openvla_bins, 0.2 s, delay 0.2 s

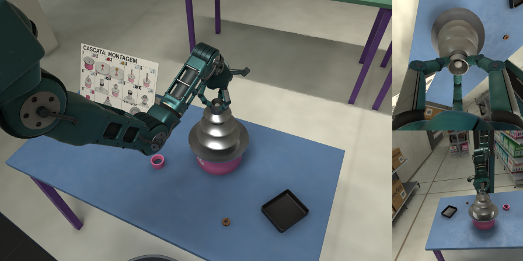R 71 -97 1068, 6 65 75, -45 69 -56, 37, tips 0 -26 152, 25 14 152, -22 13 152. Camera 1781, -7 -65 -75

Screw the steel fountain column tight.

128 128 128 124 90 84 76 128 125 128 131 130 128 125 131 128
